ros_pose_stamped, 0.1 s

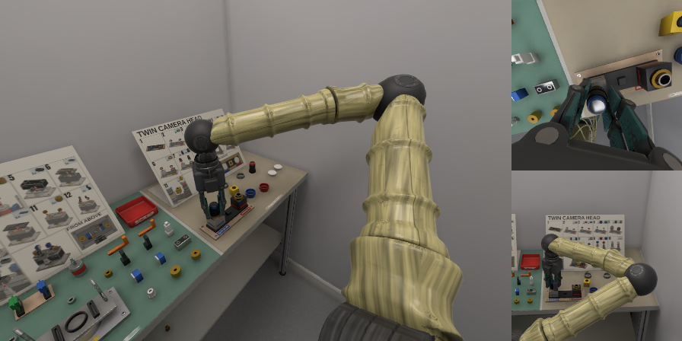R 548 -269 84, -1 -1 -100, -36 -93 1, 31. Base. Head -41 31. Camera 118 -61 492, 64 -57 -51, -66 -75 0
pose: {position: {x: 0.5484, y: -0.2690, z: 0.0840}, orientation: {x: 0.983, y: -0.183, z: -0.003, w: 0.005}}
gripper: {position: 0.0313}
base: {forward: 0.0000, left: 0.0000, turn_left: 0.000}
head: {pan: -0.723, tilt: 0.536}

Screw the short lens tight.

pose: {position: {x: 0.5486, y: -0.2685, z: 0.0846}, orientation: {x: 0.978, y: -0.210, z: -0.002, w: 0.005}}
gripper: {position: 0.0238}
head: {pan: -0.722, tilt: 0.537}
